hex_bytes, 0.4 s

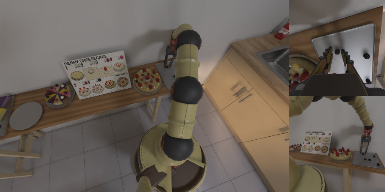R 210 831 789, -10 99 -13, 99 11 8, 32. Base. Camera 865, 0 87 49, 100 0 0

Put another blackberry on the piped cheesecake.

7F9800813800800800D5A800800800
